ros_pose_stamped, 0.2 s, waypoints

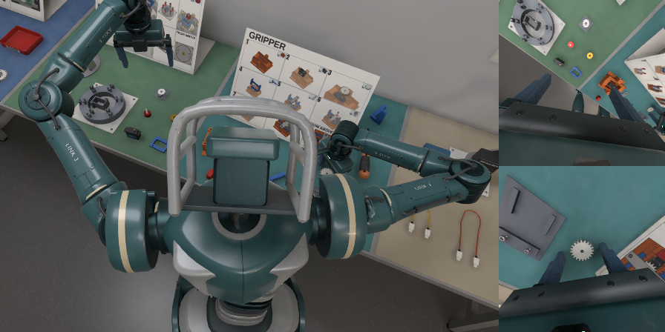R 302 -306 20, -1 -1 -100, 92 39 -1, 65. L 523 213 292, 0 0 -100, 0 -100 0, 110. Base. Camera -224 28 1040, 48 -7 -87, -8 -100 4
right_pose: {position: {x: 0.3024, y: -0.3058, z: 0.0202}, orientation: {x: -0.553, y: -0.833, z: 0.004, w: 0.001}}
right_gripper: {position: 0.0647}
left_pose: {position: {x: 0.5226, y: 0.2133, z: 0.2924}, orientation: {x: 1.000, y: 0.001, z: 0.000, w: 0.000}}
left_gripper: {position: 0.1100}
base: {forward: 0.0000, left: 0.0000, turn_left: 0.000}

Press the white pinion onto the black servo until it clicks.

right_pose: {position: {x: 0.3034, y: -0.3057, z: 0.0122}, orientation: {x: -0.553, y: -0.833, z: 0.004, w: 0.000}}
base: {forward: -0.0002, left: 0.0001, turn_left: 0.000}
